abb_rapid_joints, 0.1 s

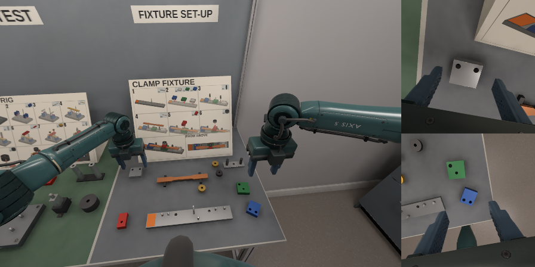R joints 88 55 -95 115 -94 85 -119, 407 -224 173, -1 -1 -100, -1 -100 1, 59. L joints 63 26 -69 60 65 -85 31, 575 208 51, 0 -1 -100, 2 -100 1, 74. Torso joints 494. Base. Head -6 40. Camera 114 -9 581, 76 -8 -64, -10 -99 0
T_ROB_R: MoveAbsJ [88.3,55.0,-95.2,115.2,-93.5,85.1,-119.1], vmax, fine, tool0;
T_ROB_R: g_MoveTo 59.5;
T_ROB_L: MoveAbsJ [62.8,25.8,-68.6,59.6,65.5,-84.7,31.3], vmax, fine, tool0;
T_ROB_L: g_MoveTo 74.0;
Set_torso [493.6];
Set_base [0.0,0.0,0.0];
Set_head [-5.9,40.1];

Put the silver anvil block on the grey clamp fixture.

T_ROB_R: MoveAbsJ [85.6,57.1,-96.5,113.0,-96.3,82.2,-123.0], vmax, fine, tool0;
T_ROB_L: MoveAbsJ [62.7,25.9,-68.5,59.8,65.5,-84.6,31.3], vmax, fine, tool0;
